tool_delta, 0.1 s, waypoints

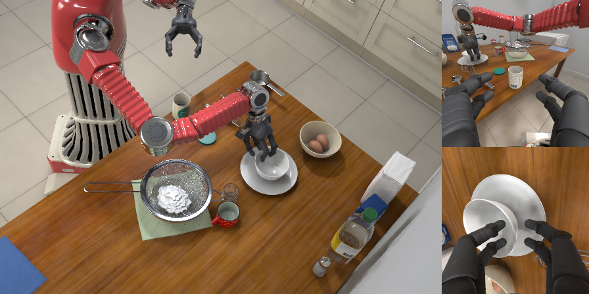R 275 1303 881, 24 93 -29, -60 38 71, 32, tips 19 -24 146, 18 24 146, -18 24 146, -18 -25 146. L -11 1206 1244, 3 24 -97, -100 0 -3, 78, tips 18 47 146, 18 -47 147, -18 -47 146, -18 47 147. Camera 2120, 9 82 56, 99 -10 0

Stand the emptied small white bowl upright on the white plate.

R500498490501500500501t500500500i500500500m500500500r500500500 L500500500t500500500i500500500m500499500r500500500
